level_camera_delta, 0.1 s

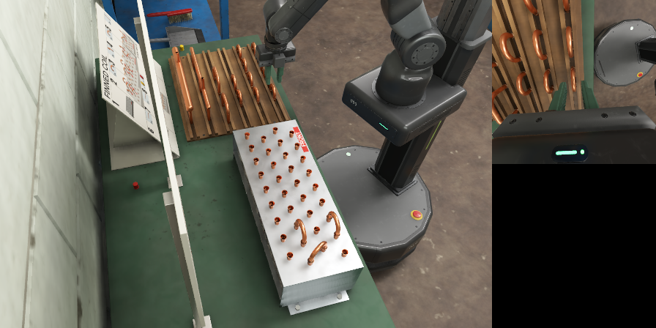R 94 860 1025, 0 100 0, 97 0 25, 26. Base. Camera 926, 1 78 62, 100 -1 0

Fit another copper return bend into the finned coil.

R500503500 B500500500
